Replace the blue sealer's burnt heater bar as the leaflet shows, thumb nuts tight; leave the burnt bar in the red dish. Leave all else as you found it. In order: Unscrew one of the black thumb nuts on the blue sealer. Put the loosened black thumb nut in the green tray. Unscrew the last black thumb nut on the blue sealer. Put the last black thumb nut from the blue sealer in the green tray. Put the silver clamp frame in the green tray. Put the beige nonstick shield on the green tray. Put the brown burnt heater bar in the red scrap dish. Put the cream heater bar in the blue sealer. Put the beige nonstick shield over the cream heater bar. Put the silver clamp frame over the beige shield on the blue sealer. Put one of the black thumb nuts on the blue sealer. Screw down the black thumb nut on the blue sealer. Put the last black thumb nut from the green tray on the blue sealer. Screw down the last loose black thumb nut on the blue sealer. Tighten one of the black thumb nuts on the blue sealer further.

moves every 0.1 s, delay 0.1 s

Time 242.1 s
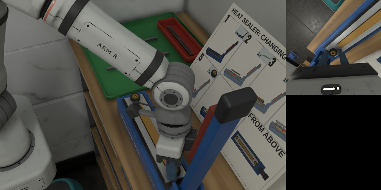C545 R511659350506599486522513597034e431558384

R500500500496438508500
R500500500496438508500
R500500500497438508500
R500500500497437508500
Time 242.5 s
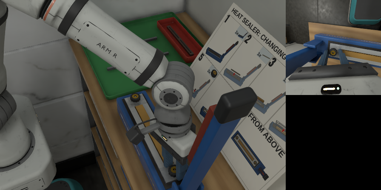C545 R513658350507599486438515577034e431558384

R500500500497441508500
R500500500498462505500
R500500500499485502500
hold
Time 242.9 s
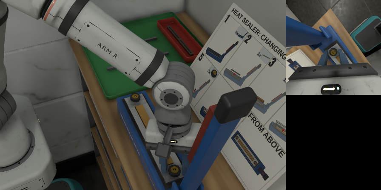C545 R514658351507599488403509521034e431558384

hold
R500499500500500500488
hold
hold
R500500500
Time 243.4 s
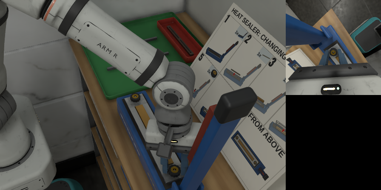C545 R514658351507599488403509521028e431558384

R500500500500505499500
R500500500501525497494
R500500500502547494500
R500500500503560491500
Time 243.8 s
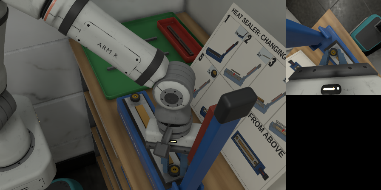C545 R514658350506599487406510534027e431558384

R500500500503562490500
R500500500503562491500
R500500500503563492500
R500500500502563492500
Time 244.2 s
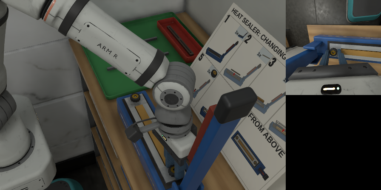C545 R512658350506599486466515593028e431558384

R499500500503562492500
R499501501503562492500
R499501501504563492500
R500501501504563492500
